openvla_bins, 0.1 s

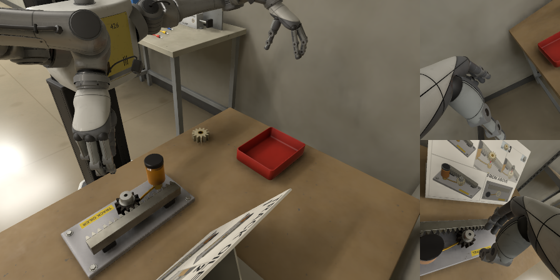R -212 41 580, -1 79 61, 9 61 -79, 38, tips 14 23 134, 25 78 135, 7 78 135, -11 43 72. L 250 -311 952, -1 79 61, -80 -37 47, 104, tips 9 10 133, 25 -112 135, 7 -113 135, -11 -113 131. Base. Camera 542, 1 -79 -61

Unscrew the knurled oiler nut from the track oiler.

130 133 129 128 152 147 95 128 128 128 128 128 128 128 128 128 128 128 128 128 128 128 128 128 128 255 128 128 128 128 128 128 128 128 128 128 128 128 128 128 128
